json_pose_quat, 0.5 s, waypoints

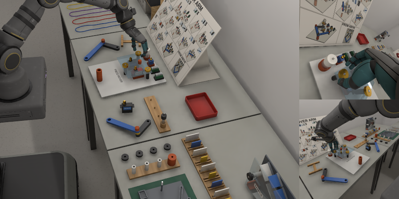R 568 178 70, 0 1 -100, 62 -78 0, 36, tips 13 15 104, 18 63 106, 3 64 105. Camera 353 -1159 1134, 14 69 -71, 99 -16 4
{"arm": {"position": [0.568, 0.178, 0.070], "rotation": [0.003, -0.944, -0.330, -0.002], "gripper": 0.036, "thumb": [0.013, 0.015, 0.104], "index": [0.018, 0.063, 0.106], "middle": [0.003, 0.064, 0.105]}}

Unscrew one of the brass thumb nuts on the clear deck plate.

{"arm": {"position": [0.566, 0.178, 0.063], "rotation": [-0.001, -0.954, -0.300, 0.001], "gripper": 0.035, "thumb": [0.012, 0.015, 0.104], "middle": [0.003, 0.064, 0.106]}}
